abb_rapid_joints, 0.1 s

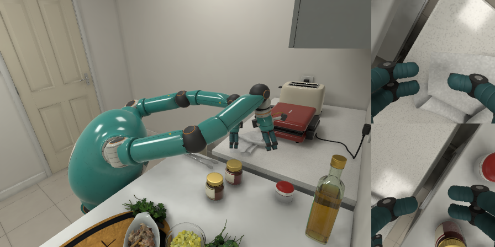R joints 127 56 -69 52 -93 99 -56, 691 -268 144, 24 -3 -97, -16 -99 -1, 32, tips 0 -25 130, 12 24 131, -12 24 131. L joints 136 13 -93 32 -65 93 122, 602 -81 46, 0 0 -100, 26 97 0, 30, tips 0 24 130, 12 -23 131, -12 -22 131. Torso joints 374. Camera 304 -970 614, 6 90 -43, 99 -10 -7
T_ROB_R: MoveAbsJ [126.7,56.4,-68.8,52.5,-93.2,98.8,-56.3], vmax, fine, tool0;
T_ROB_R: g_MoveTo 32.0;
T_ROB_R: Set_thumb [0.0,-25.4,129.6];
T_ROB_R: Set_index [11.5,23.7,131.0];
T_ROB_R: Set_middle [-11.5,23.8,130.8];
T_ROB_L: MoveAbsJ [136.0,13.5,-92.7,32.4,-65.1,93.4,121.7], vmax, fine, tool0;
T_ROB_L: g_MoveTo 30.2;
T_ROB_L: Set_thumb [0.0,24.5,129.5];
T_ROB_L: Set_index [11.5,-23.2,130.6];
T_ROB_L: Set_middle [-11.5,-22.4,131.1];
Set_torso [373.9];

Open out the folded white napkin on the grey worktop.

T_ROB_R: MoveAbsJ [126.7,56.3,-68.8,52.4,-93.2,98.8,-56.4], vmax, fine, tool0;
T_ROB_R: g_MoveTo 31.7;
T_ROB_R: Set_thumb [0.0,-25.3,129.6];
T_ROB_R: Set_index [11.5,23.8,130.9];
T_ROB_R: Set_middle [-11.5,24.4,131.1];
T_ROB_L: MoveAbsJ [134.6,13.6,-93.2,33.1,-65.8,92.1,121.0], vmax, fine, tool0;
T_ROB_L: Set_thumb [0.0,24.4,129.5];
T_ROB_L: Set_index [11.5,-24.0,130.5];
T_ROB_L: Set_middle [-11.5,-22.5,131.0];
